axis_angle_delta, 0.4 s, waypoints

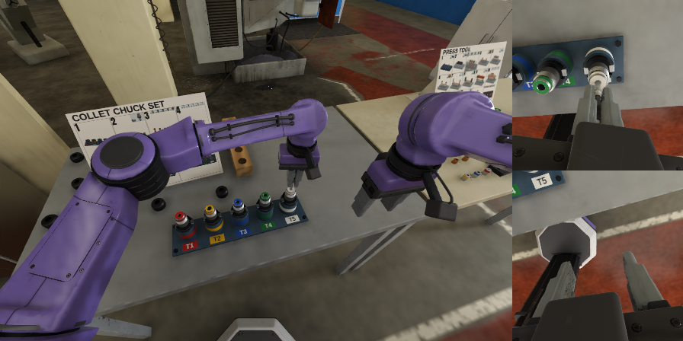R 356 -248 1103, 1 0 -100, 19 -98 0, 59. L 491 -106 1016, -2 1 -100, -2 -100 0, 8. Base. Head 0 49. Camera 129 -1 1474, 66 0 -75, 0 -100 0

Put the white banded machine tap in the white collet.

right position: 0.0 0.0 0.0; rotation: 0.01 0.03 1.00 0.1
left position: 0.0 0.1 -1.1; rotation: 0.74 0.58 -0.34 0.2; gripper: 0.0
base: 0.0 0.0 0.0
